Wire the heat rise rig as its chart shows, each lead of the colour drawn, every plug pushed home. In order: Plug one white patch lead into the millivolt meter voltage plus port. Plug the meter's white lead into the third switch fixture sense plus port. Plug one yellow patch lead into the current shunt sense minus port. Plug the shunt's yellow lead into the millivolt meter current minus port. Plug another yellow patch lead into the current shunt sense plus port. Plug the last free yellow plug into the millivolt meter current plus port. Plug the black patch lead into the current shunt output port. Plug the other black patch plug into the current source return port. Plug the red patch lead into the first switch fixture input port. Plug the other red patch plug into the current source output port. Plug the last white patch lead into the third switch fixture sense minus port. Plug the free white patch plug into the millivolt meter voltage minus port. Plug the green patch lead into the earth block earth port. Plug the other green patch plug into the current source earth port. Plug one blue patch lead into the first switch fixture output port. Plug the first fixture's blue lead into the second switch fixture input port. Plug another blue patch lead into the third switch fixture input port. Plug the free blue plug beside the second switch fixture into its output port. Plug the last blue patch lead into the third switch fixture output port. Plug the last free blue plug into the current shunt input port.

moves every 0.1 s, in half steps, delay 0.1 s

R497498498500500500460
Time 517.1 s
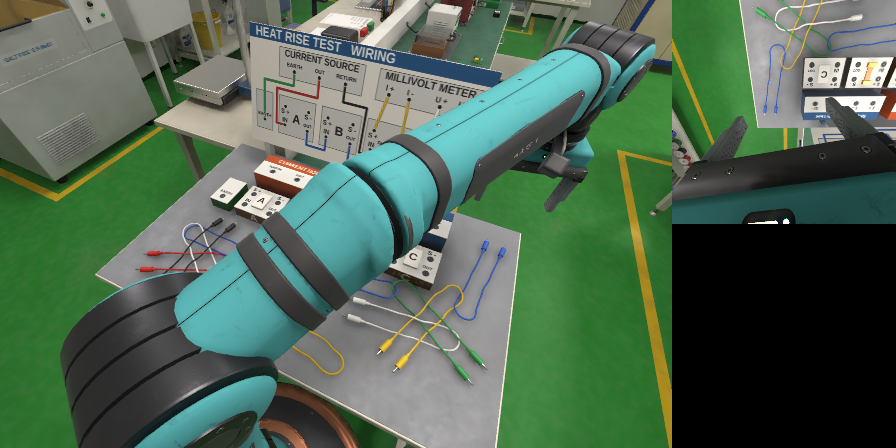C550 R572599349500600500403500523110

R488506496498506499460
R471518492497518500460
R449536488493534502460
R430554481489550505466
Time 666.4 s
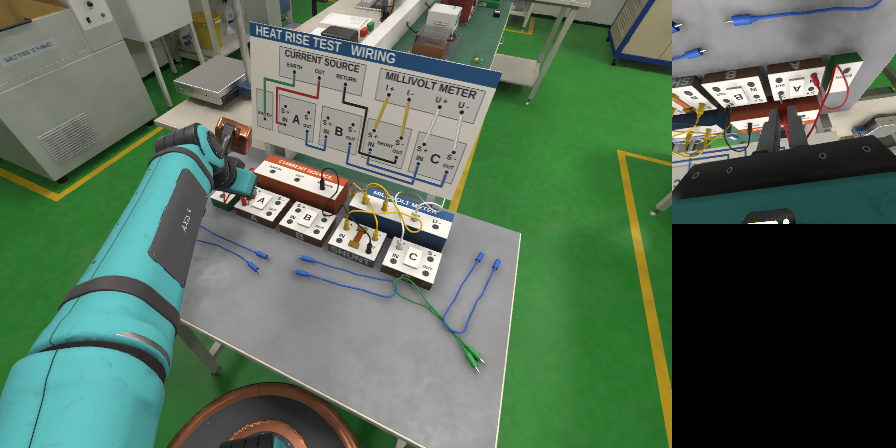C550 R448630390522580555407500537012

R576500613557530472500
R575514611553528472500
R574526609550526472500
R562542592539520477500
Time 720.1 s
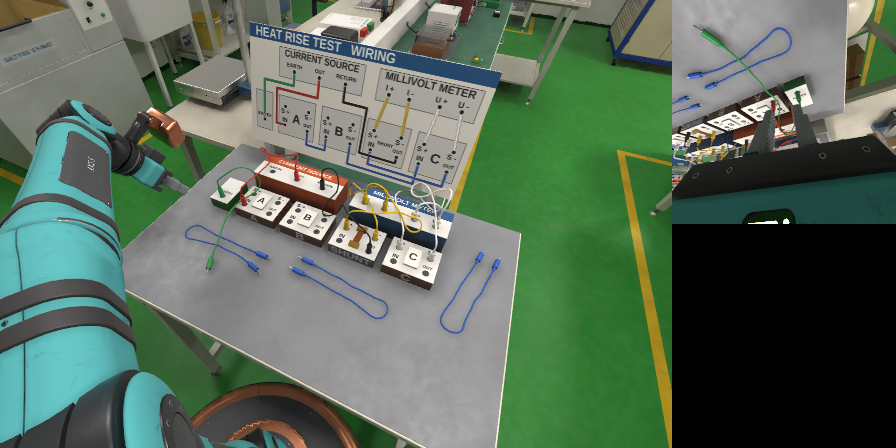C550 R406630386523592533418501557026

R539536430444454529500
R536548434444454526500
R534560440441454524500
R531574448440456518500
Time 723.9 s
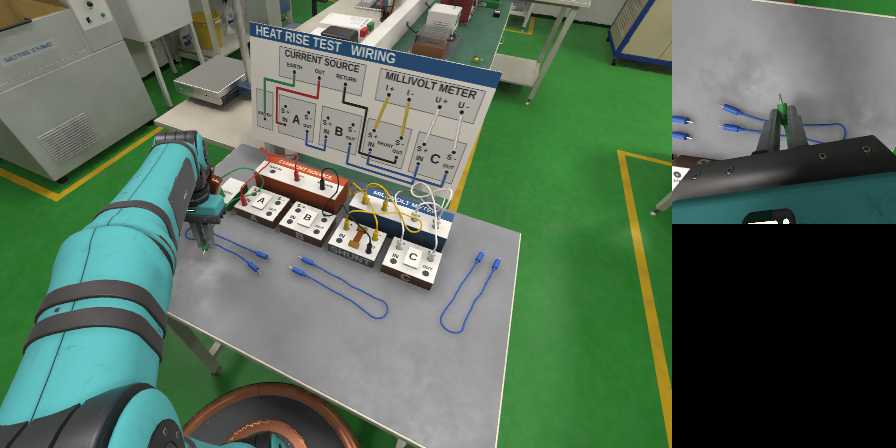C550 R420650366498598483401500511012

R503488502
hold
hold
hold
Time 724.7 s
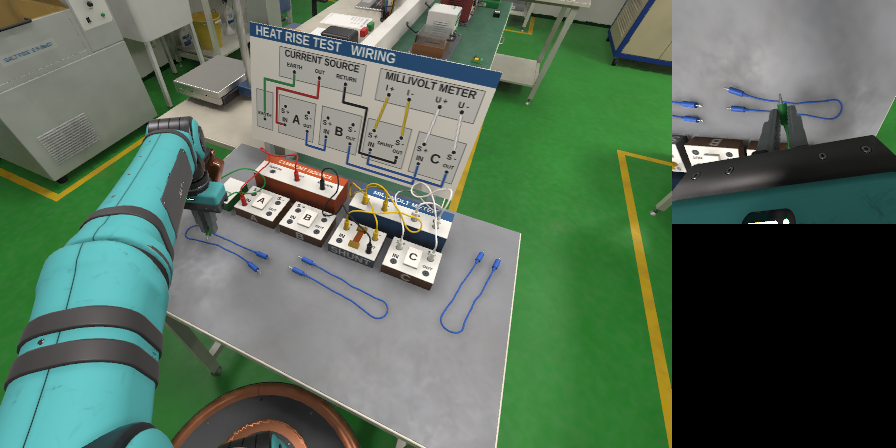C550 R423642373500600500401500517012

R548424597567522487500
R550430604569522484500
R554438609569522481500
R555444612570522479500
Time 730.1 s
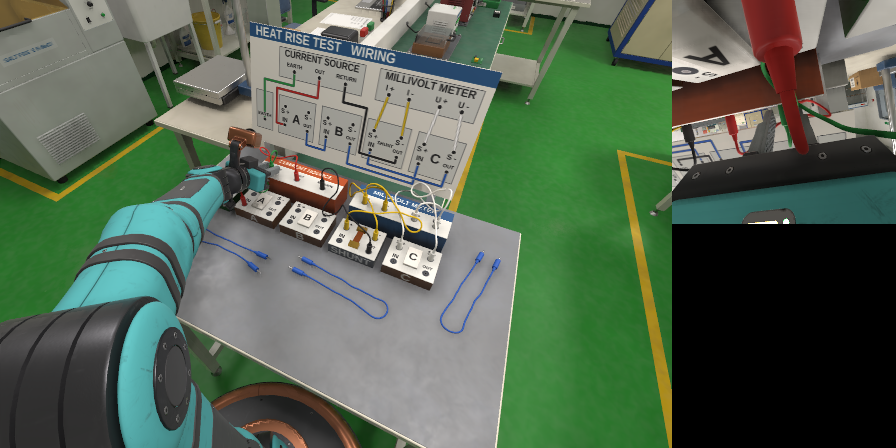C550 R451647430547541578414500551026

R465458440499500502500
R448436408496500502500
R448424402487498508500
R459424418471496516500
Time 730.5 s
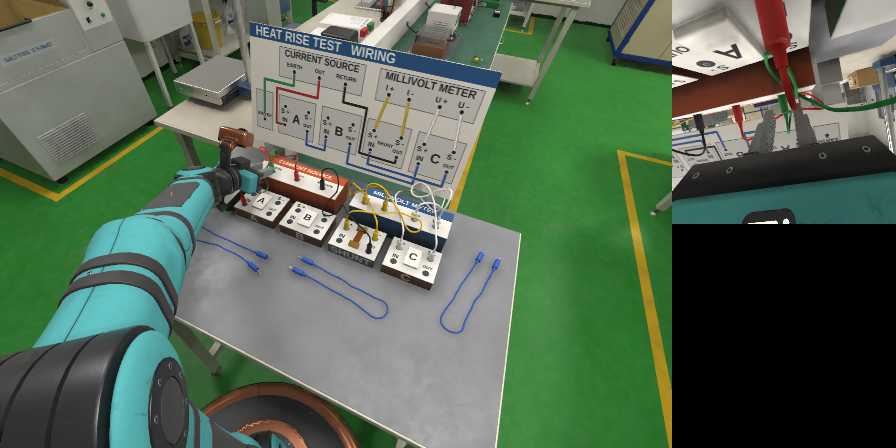C550 R445641420547542578414500551026

R474426441458492524500
R481430454447488528500
R484428454443484530500
R483430448440480531500
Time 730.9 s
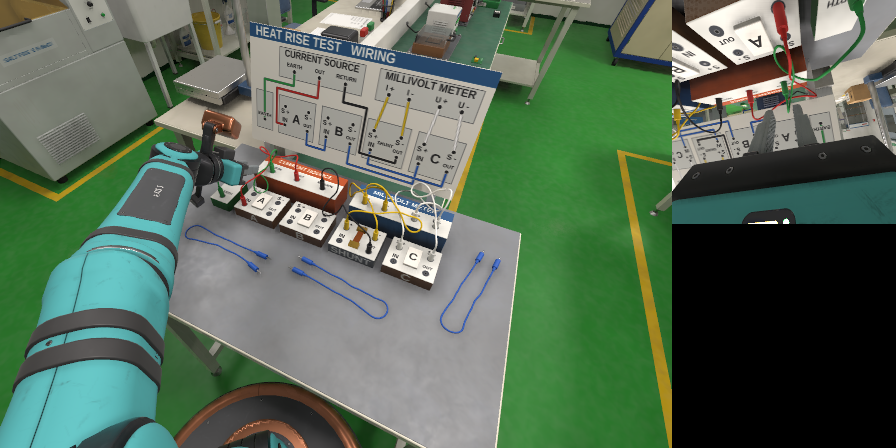C550 R441631411540560570413501549026

R482432440438476531500
R484438434434470529500
R488446429434466526500
R492458422435462522500
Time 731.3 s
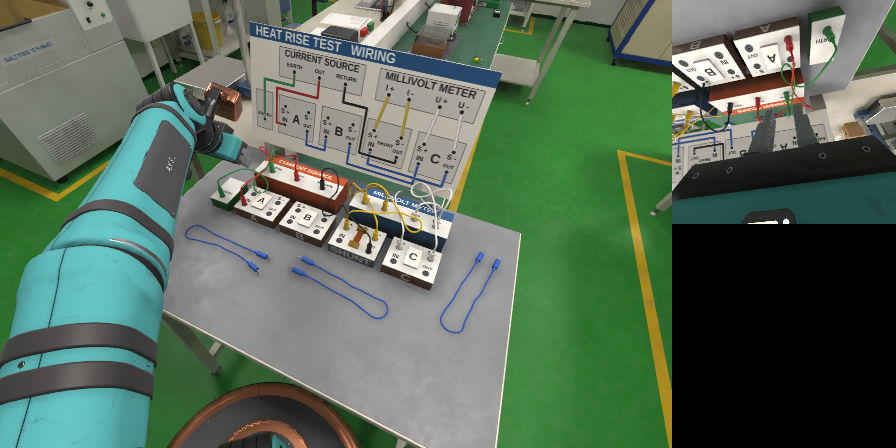C550 R439619401518588545407501536026

R496472418435458517500
R503492415436454513500
R507508416440450508500
R511528421443446503500
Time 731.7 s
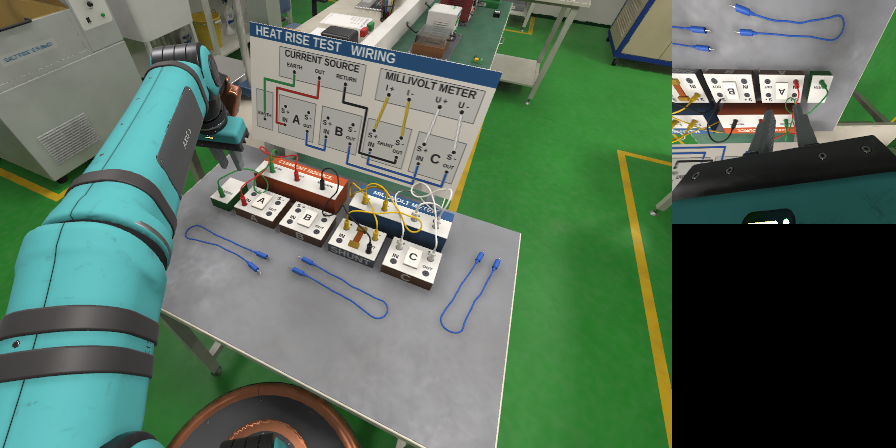C550 R438615388502599514401500512026

R509542427447442498500
R512556437452440495500
R513564445457436491500
R514570453462434487500
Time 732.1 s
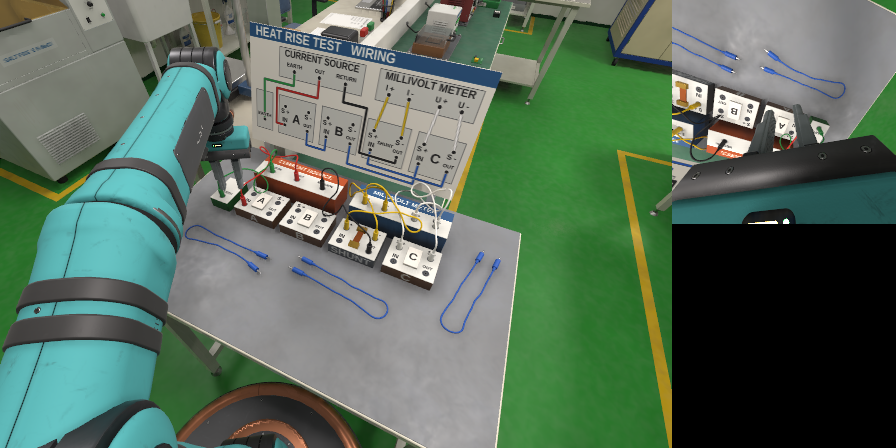C550 R439622377503599487402500480026

R514576463468430486500
R514578471473428486500
R514582478479428485500
R515584483483426485500
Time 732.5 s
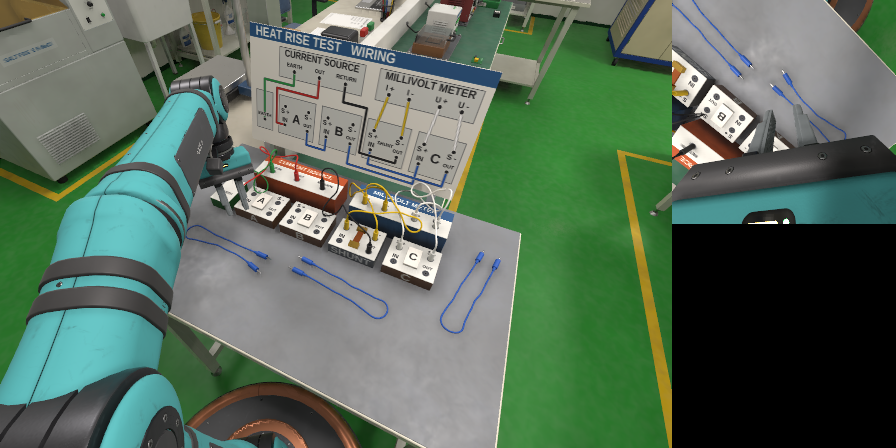C550 R441634372518595474417500444026

R515588489489426487500
R512588494491436491500
R510586497495450494500
R506572502498468496500
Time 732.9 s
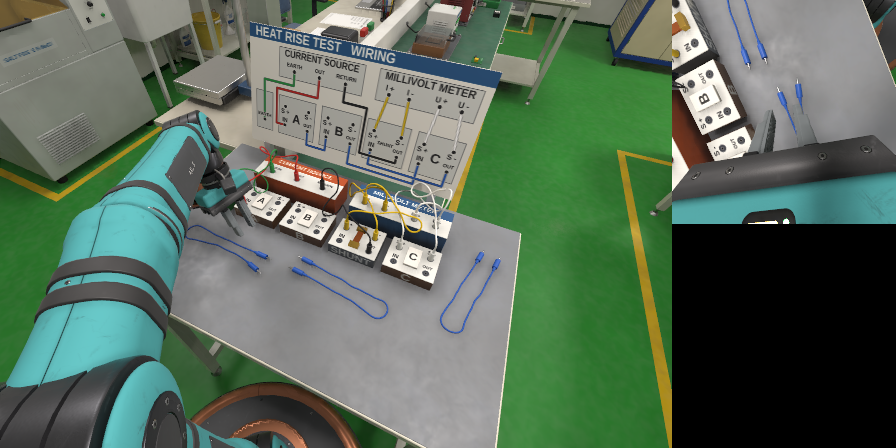C550 R443649370534591477445500416026

R506558502
R504538501
R503522500
hold
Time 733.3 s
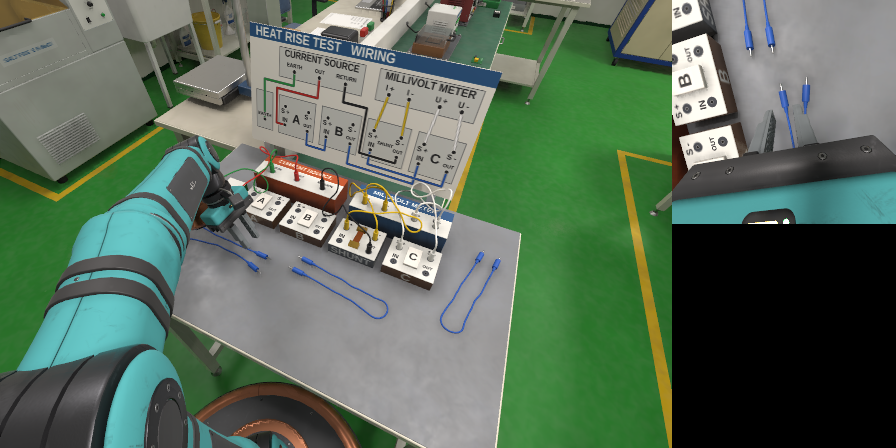C550 R444658371537591480454500411026

hold
hold
R513518492
R523538485
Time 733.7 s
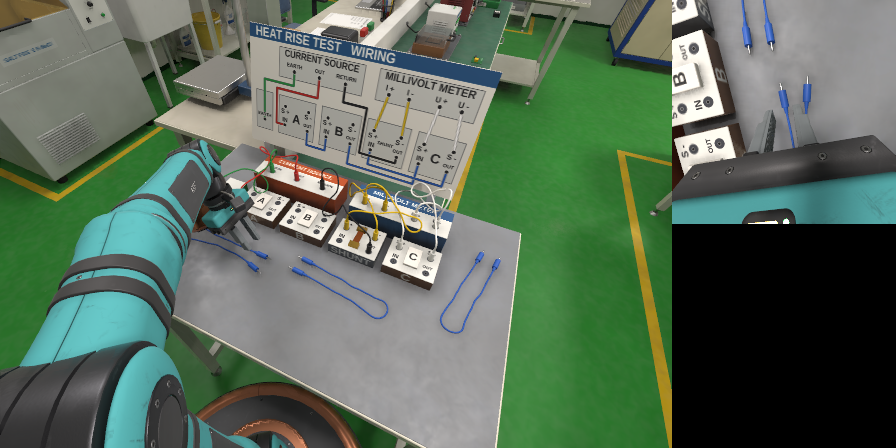C550 R444659371537591481454500411026

R530548482
R526544484
R517530490
R510518493
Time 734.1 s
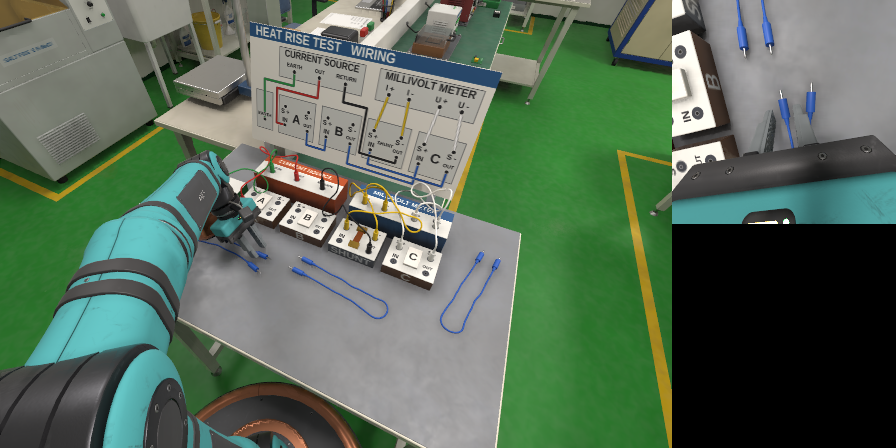C550 R448667368537591481454500411026

hold
hold
hold
R501498498498500499474
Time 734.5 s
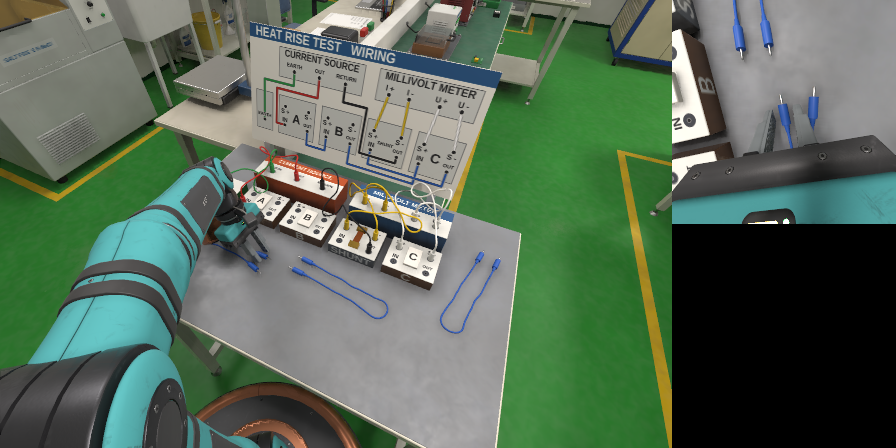C550 R449668368537591481454500411026

hold
hold
hold
R500494497502500501500
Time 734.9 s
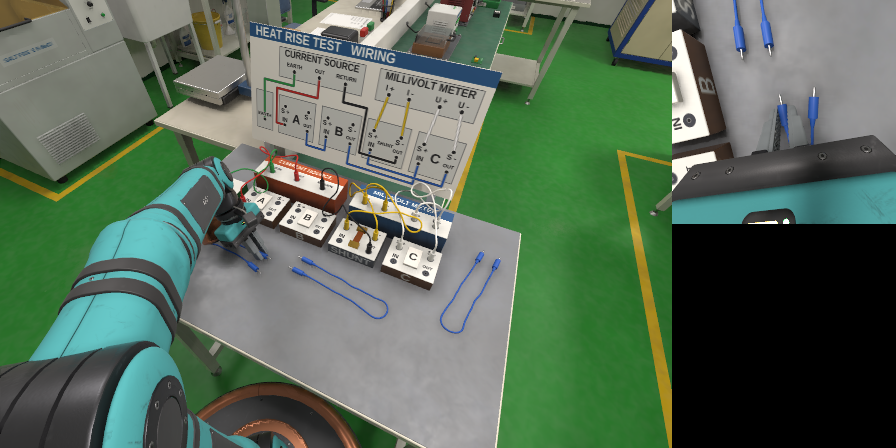C550 R449668368538590480454499411012

R500474497503500502500
R501446498506502509500
R502418504514506525500
R503402512522512541500
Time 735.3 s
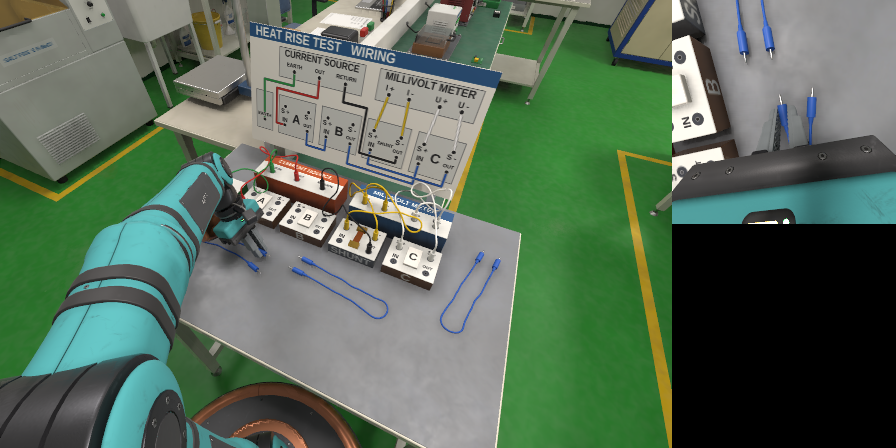C550 R449662368533593482453500412012

R503404517527514547500
R503420517527514544500
R501446513519510531500
hold
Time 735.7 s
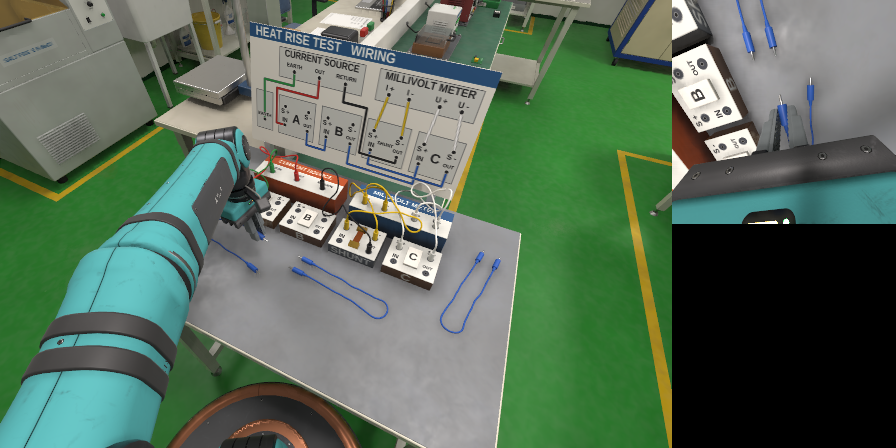C550 R449649371509599494447500415012

hold
hold
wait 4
R500500497
hold
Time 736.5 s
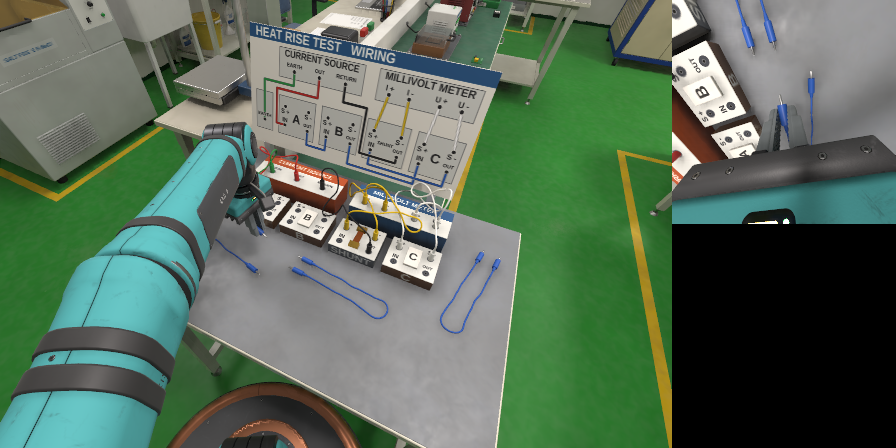C550 R449648371506600496446500416012

hold
hold
R501478508511504515500
R501456518522508531500
R503436530533514546500
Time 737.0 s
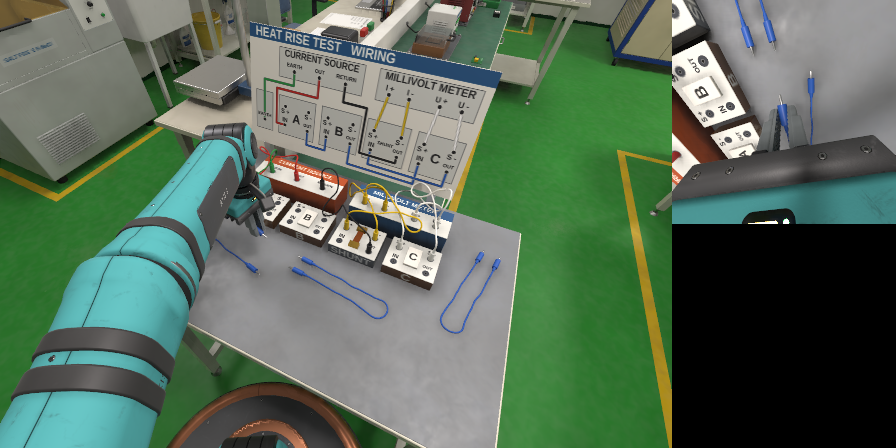C550 R449647372502600498445500416012

R504426535540518554500
R507428545545518557500
R507430555548520557500
R507442565549520555500
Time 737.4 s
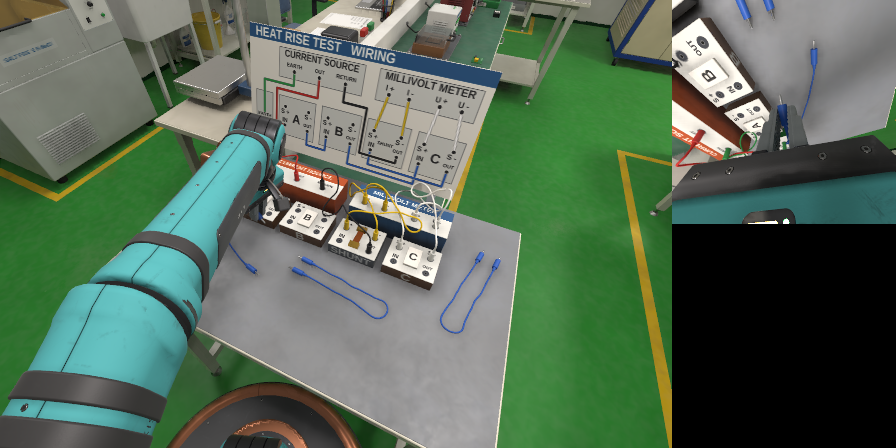C550 R450636378474595520438500422012

R506460574550520557500
R505496575551518555500
R504532570553518553500
R503564554553520549500
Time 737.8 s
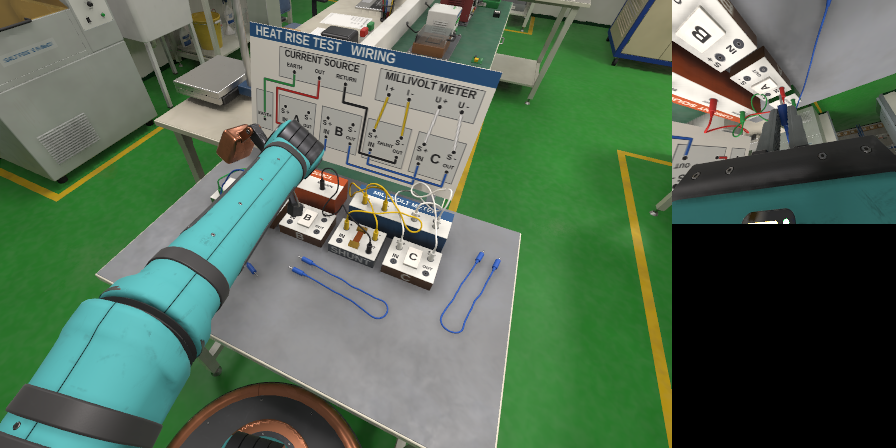C550 R450631390451573547430499428012

R502586538553520546500
R501592523541518535500
R501588516526512522500
R500568510
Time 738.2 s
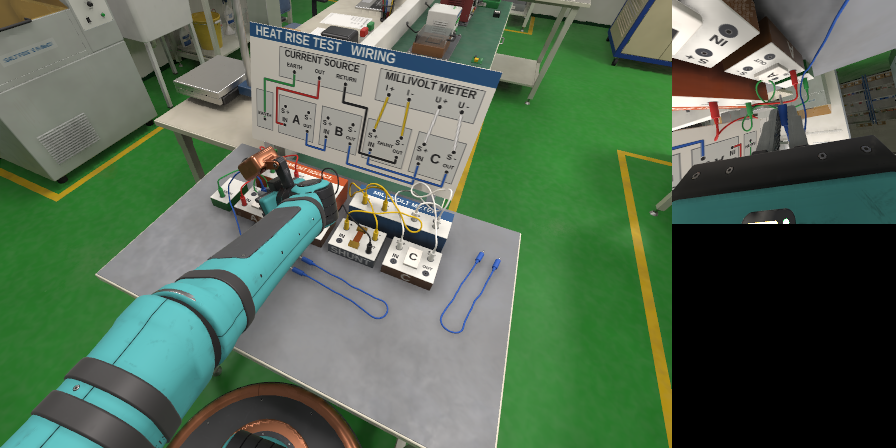C550 R451644396442545568424500435012

R498546506505502504500
R497524500
hold
hold
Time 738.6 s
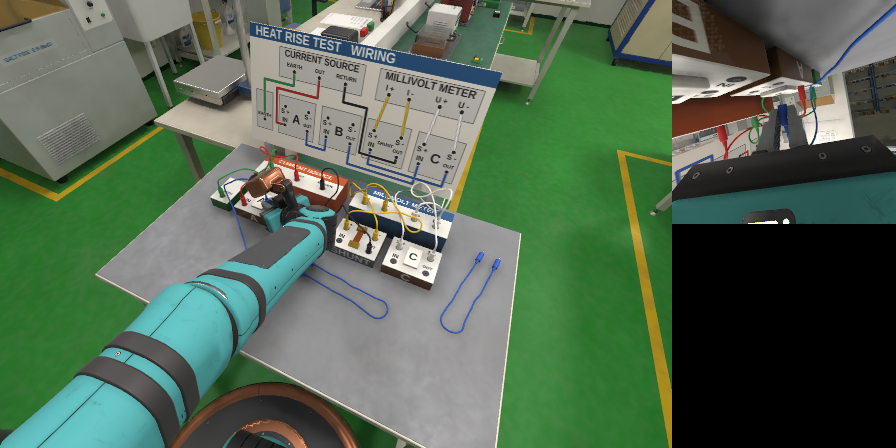C550 R451651398442541571422500437012

hold
hold
R498508499
R497518500
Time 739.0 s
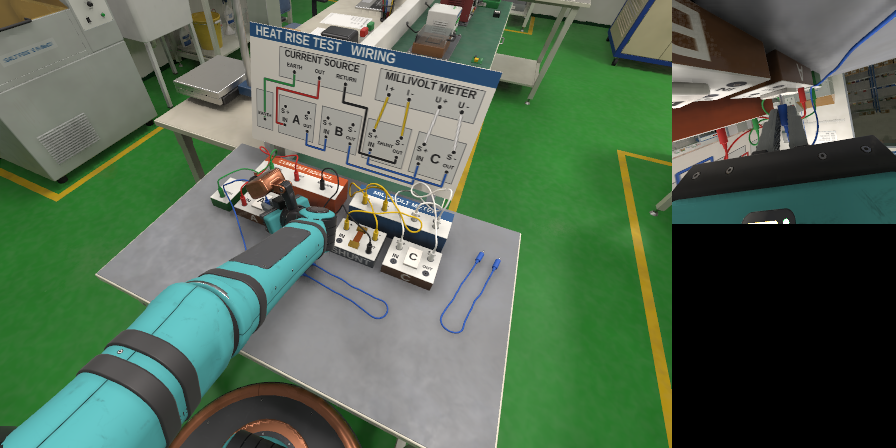C550 R450652398442541571423500437012

R498522499
R497518498
R498510496
R497506498
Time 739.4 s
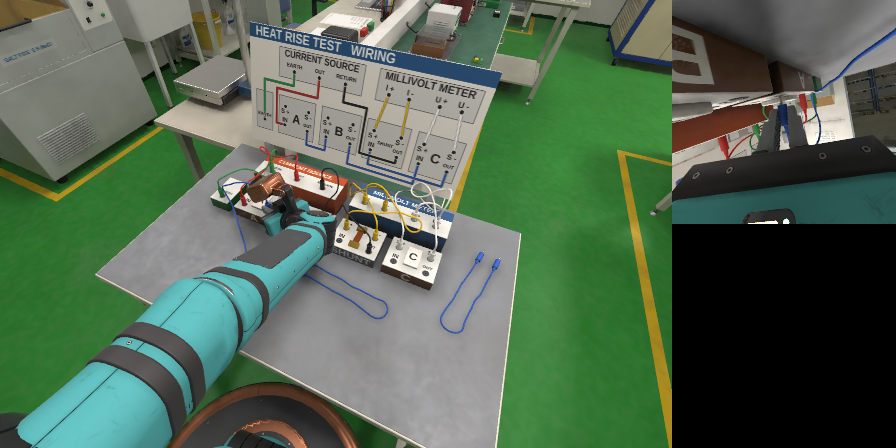C550 R450655398442540571422500437012

R500504497
R500504497
R500506497
hold
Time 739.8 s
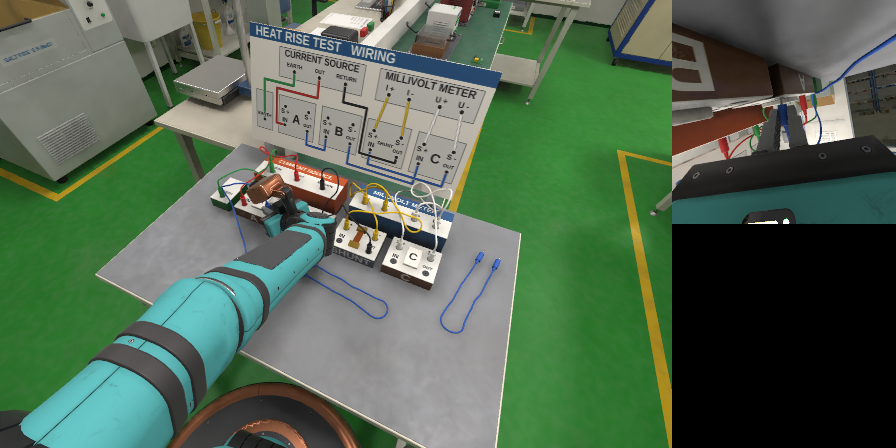C550 R450656398442540571422500437012

hold
hold
R500510497
R498518496
R500522497
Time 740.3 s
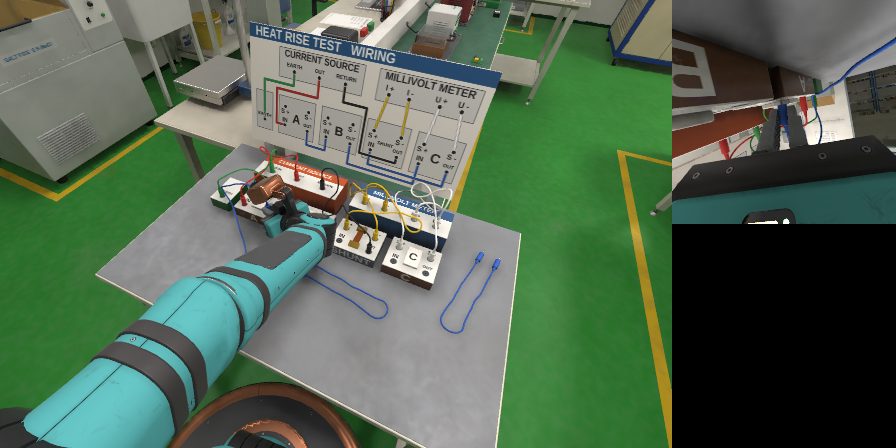C550 R450656398442540571422500437012

R500524497
R500520497
R500516497
R500510497
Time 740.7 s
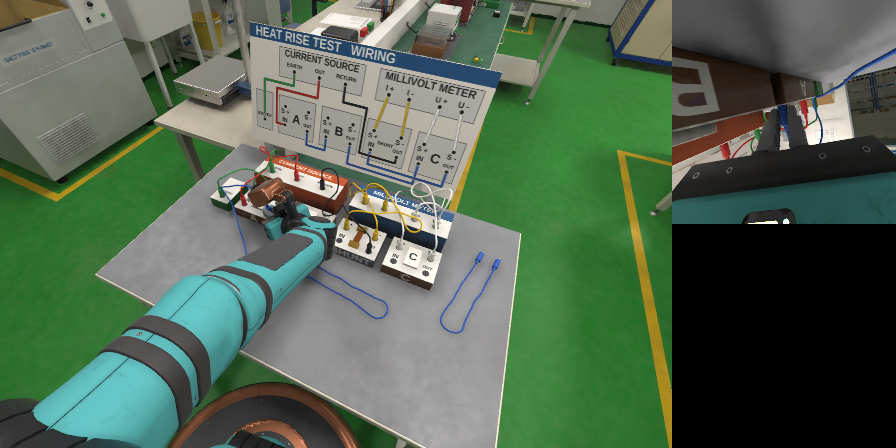C550 R450658398442538572422501437012

R500502497
hold
hold
hold
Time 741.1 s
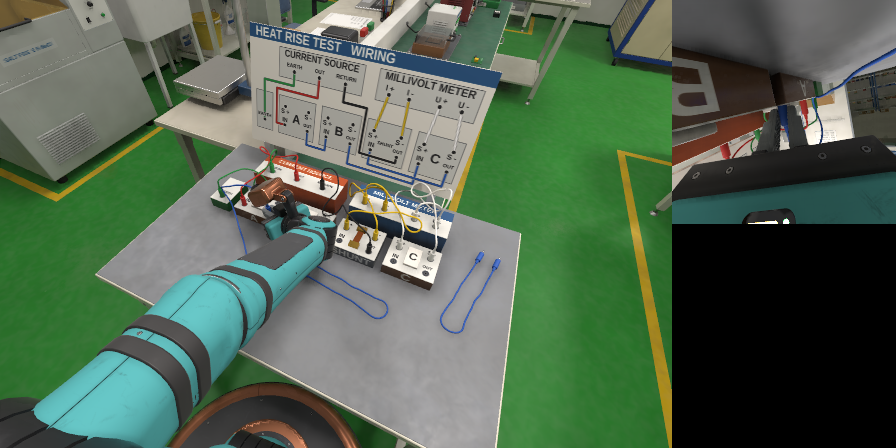C550 R450658398442540571423500437012

R500500497498500499515
R500500497498500499514
R500500497
hold
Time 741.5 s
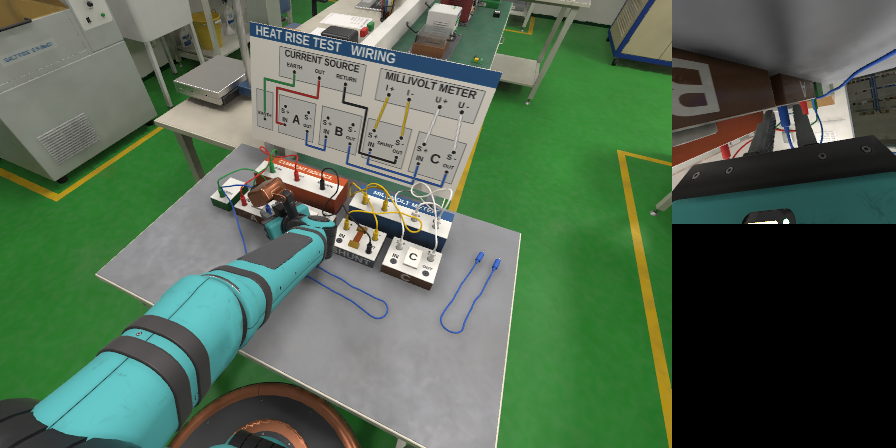C550 R450658398442540571422500437026

R502496494
R515486479
R532470459
R558446431497500498500
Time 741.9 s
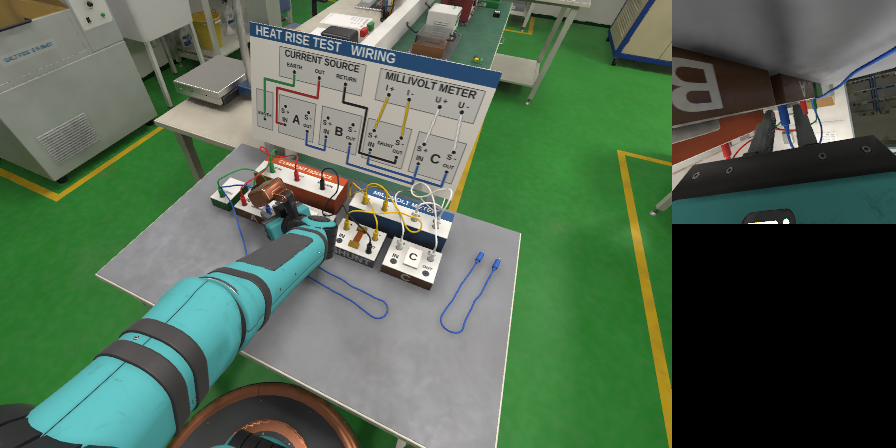C550 R452657395442541571422500437026

R571424413492502494500
R560404418476504482500
R537388436461506469500
R511382454448508459500
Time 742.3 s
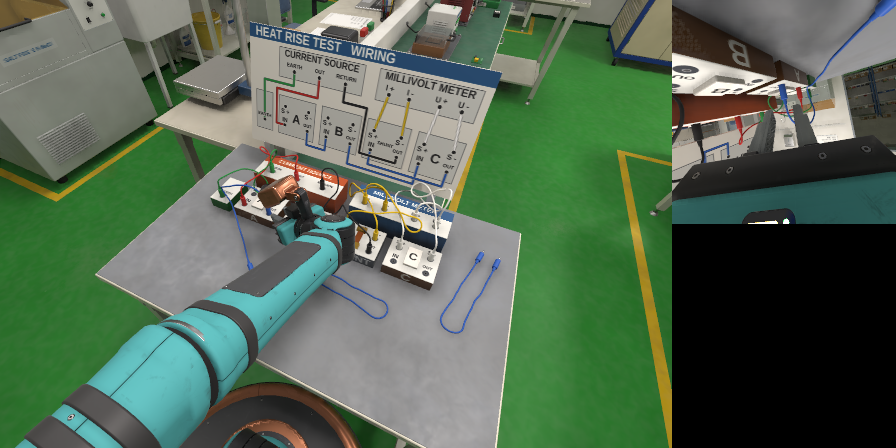C550 R461643383446551567422499438026

R496384462443512456500
R478394462440512454500
R465410457440512454500
R451444449439512455500
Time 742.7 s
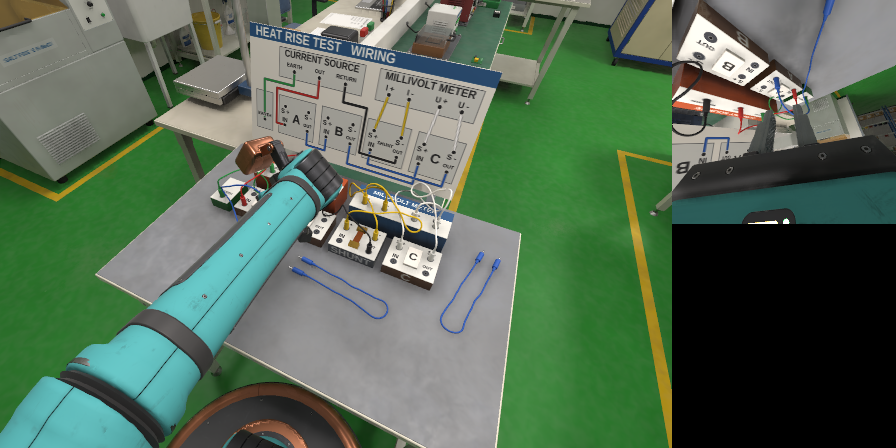C550 R459626377466581547418499442026

R441478445437514457500
R439518445437514457500
R442548450435512457500
R450576461433512459500
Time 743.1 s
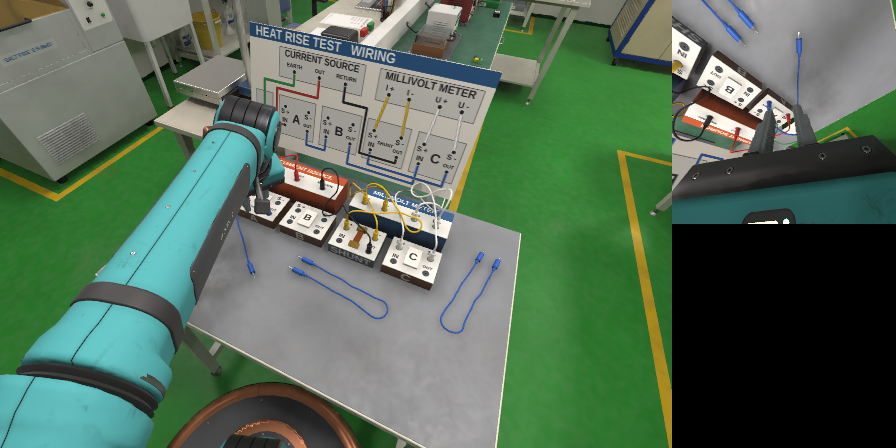C550 R449626368490598517414500449026

R458592469431512462500
R465608477433512463500
R470614480435510467500
R479614482446508473500
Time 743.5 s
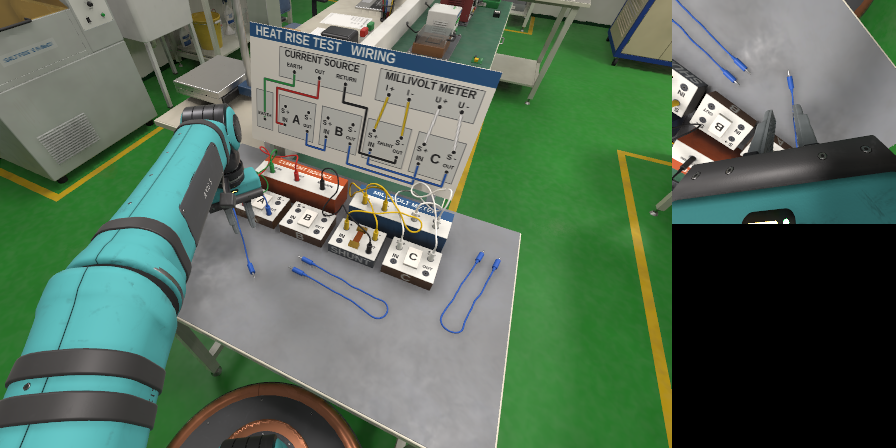C550 R443642364511597480411501454026

R488604486460506481500
R494582488475504490500
R496560492
R496536495
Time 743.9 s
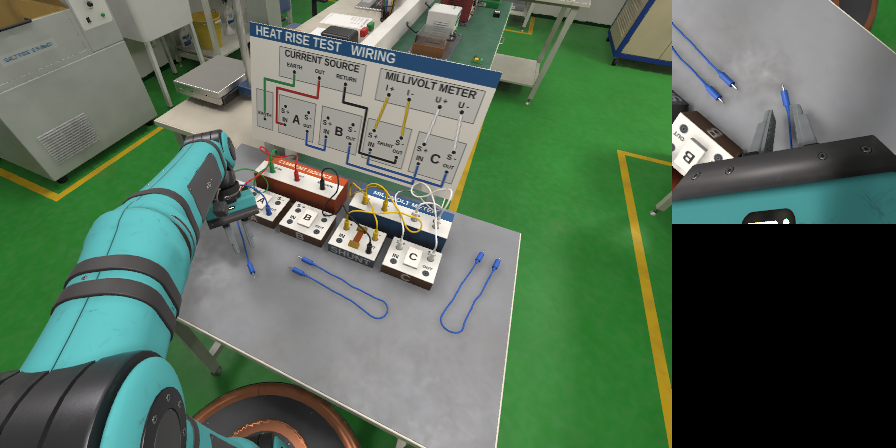C550 R441657363518591462410500457026

R500520497
R500508497
hold
hold
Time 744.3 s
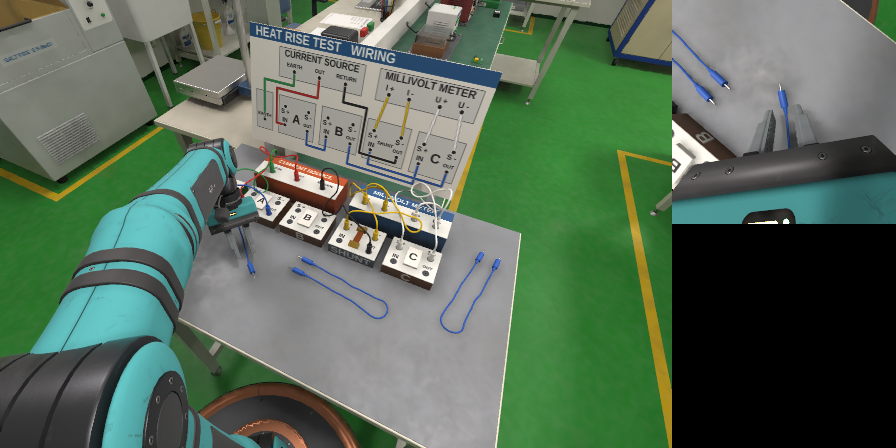C550 R441660363518591462410500457026

hold
R505518486498500499500
R509536477498498499500
R511546471
R510542475
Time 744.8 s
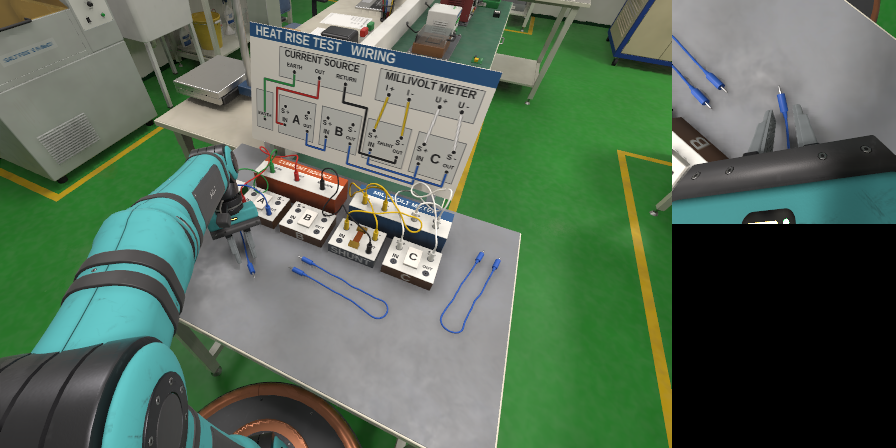C550 R442664360519590461410500456026

R509530481
R504520488
hold
R501502496
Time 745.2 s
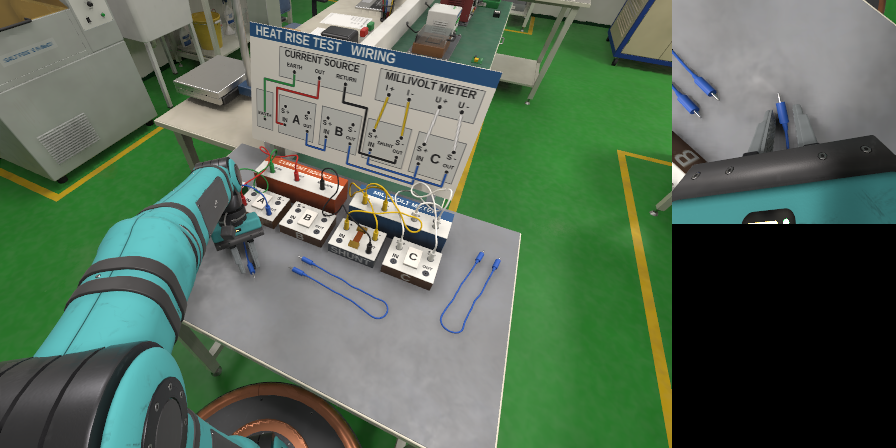C550 R443668358519590462410500456026

hold
hold
R501502496500500500474
hold
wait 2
